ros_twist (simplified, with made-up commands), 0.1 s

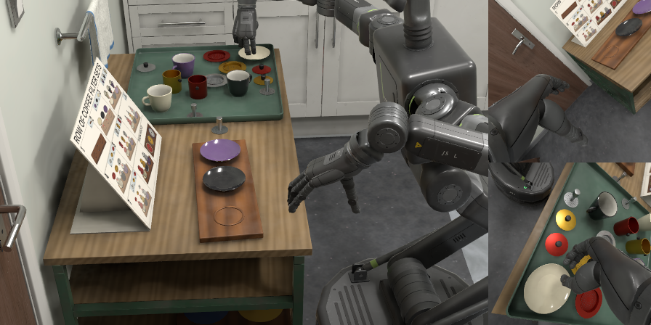R 373 -700 68, -10 -36 -93, 24 89 -38, 18, tips 15 30 124, 24 64 125, 7 64 125, -10 40 66, -21 39 60. L 353 418 244, 0 0 -100, -94 34 0, 96, tips 15 12 123, 21 -106 124, 4 -106 125, -13 -107 122, -28 -104 102. Base. Camera 606 1528 1099, -7 -83 -56, -99 10 -2

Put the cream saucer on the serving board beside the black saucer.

right_twist: {linear: {x: -0.001, y: -0.001, z: -0.104}, angular: {x: 0.00, y: 0.00, z: 0.00}}
right_gripper: {position: 0.018}
right_thumb: {thumb_x: 0.000, thumb_y: 0.000, thumb_z: 0.000}
right_index: {index_x: 0.000, index_y: 0.000, index_z: 0.000}
right_middle: {middle_x: 0.000, middle_y: 0.000, middle_z: 0.000}
right_ring: {ring_x: 0.000, ring_y: 0.000, ring_z: 0.000}
right_little: {little_x: 0.000, little_y: 0.000, little_z: 0.000}
left_twist: {linear: {x: -0.002, y: 0.004, z: -0.001}, angular: {x: 0.00, y: 0.00, z: 0.00}}
left_gripper: {position: 0.096}
left_thumb: {thumb_x: 0.000, thumb_y: 0.000, thumb_z: 0.000}
left_index: {index_x: 0.000, index_y: 0.000, index_z: 0.000}
left_middle: {middle_x: 0.000, middle_y: 0.000, middle_z: 0.000}
left_ring: {ring_x: 0.000, ring_y: 0.000, ring_z: 0.000}
left_little: {little_x: 0.000, little_y: 0.000, little_z: 0.000}
cmd_vel: {linear: {x: 0.000, y: 0.000}, angular: {z: 0.00}}
